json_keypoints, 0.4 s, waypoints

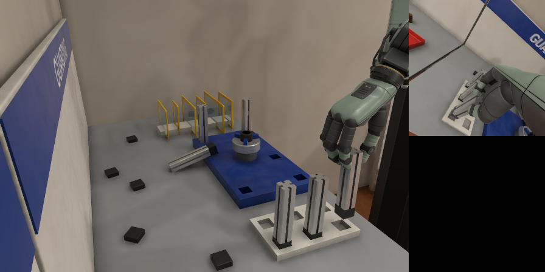R 463 355 200, 0 0 -100, 99 10 0, 24, tips 20 34 148, 27 77 150, 5 77 150, -16 72 146. Base. Camera 900 873 532, -20 -89 -41, -97 23 -4
{"arm": {"points": [462.4, 355.5, 320.0, 440.6, 353.1, 199.9, 484.6, 357.6, 200.0], "thumb": [19.6, 33.8, 148.2], "index": [27.3, 77.0, 149.8], "middle": [5.4, 77.4, 149.9], "ring": [-16.0, 71.6, 145.6]}, "base": [0.0, 0.0, 0.000]}

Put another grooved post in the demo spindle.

{"arm": {"points": [464.9, 292.4, 333.0, 450.4, 290.6, 213.0, 479.5, 293.6, 213.0], "thumb": [21.5, 58.0, 141.2], "index": [26.4, 61.0, 144.7], "middle": [5.4, 68.4, 146.9], "ring": [-16.0, 71.5, 145.6]}, "base": [-0.2, 0.0, 0.000]}
